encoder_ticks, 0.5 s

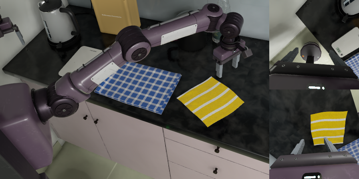R joints -2 118 -75 38 -49 76 33, 75 -839 122, 0 0 -100, -27 96 0, 69. L joints 142 -11 -129 64 -74 66 156, 511 -38 225, 0 0 -100, 0 -100 0, 110. Torso joints 604. Camera -653 -387 984, 67 -8 -74, -29 -94 -16
2025,3390,1193,2478,1485,2910,2422,69,3667,1926,580,2778,1211,2805,3820,110,604

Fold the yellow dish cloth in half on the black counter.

2046,3349,1207,2478,1485,2857,2427,29,3667,1925,580,2777,1211,2805,3820,110,604
